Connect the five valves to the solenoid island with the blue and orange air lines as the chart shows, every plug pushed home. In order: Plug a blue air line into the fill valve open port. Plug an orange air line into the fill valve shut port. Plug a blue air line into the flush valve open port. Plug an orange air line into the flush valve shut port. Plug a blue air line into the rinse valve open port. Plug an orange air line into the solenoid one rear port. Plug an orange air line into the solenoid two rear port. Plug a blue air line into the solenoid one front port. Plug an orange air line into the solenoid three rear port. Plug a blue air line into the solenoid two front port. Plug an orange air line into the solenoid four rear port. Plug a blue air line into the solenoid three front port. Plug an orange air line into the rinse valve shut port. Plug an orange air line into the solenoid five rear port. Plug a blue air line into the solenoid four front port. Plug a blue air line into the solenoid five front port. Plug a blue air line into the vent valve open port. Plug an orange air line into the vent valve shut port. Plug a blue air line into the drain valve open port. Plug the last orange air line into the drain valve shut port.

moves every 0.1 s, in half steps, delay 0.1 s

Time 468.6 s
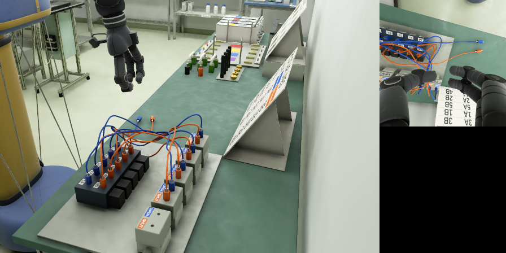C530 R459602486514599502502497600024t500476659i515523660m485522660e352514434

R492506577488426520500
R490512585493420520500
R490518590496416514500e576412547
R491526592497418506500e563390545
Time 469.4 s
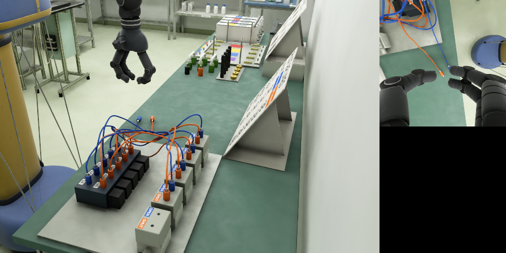C530 R455616520499600499409500541024t500476659i515523660m485522660e381489452

R490592558502446499500e543550529
R493594549501460497500e536558524
R494586535501480497500e519574510
R496570523
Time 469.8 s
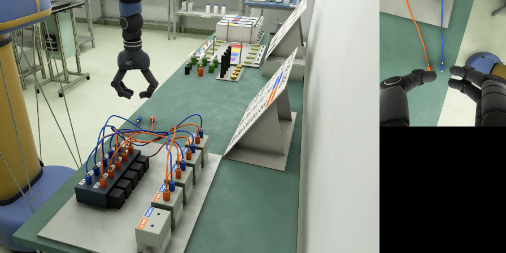C530 R454636530499600499401500512024t500476659i515523660m485522660e390501458

R496552509
R496530505
R497516504500500500500
R499508503
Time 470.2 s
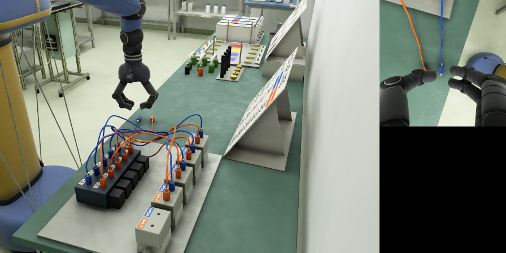C530 R453644531500600500401500512024t500476659i515523660m485522660e391507459

R499504503
hold
hold
R499498503
hold
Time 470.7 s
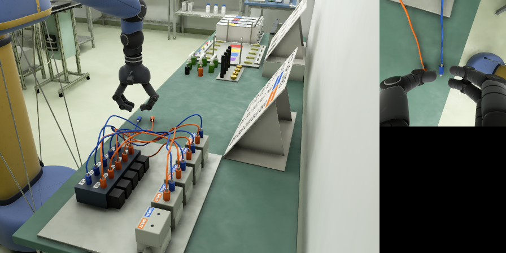C530 R453645531500600500401500512024t500476659i515523660m485522660e391508459

hold
hold
R501516502500498496500t500501500i500499500m500499500
R503534501500498491500t500503498i500498499m500497499
R502542499500498491500t500501499i500499500m500499499
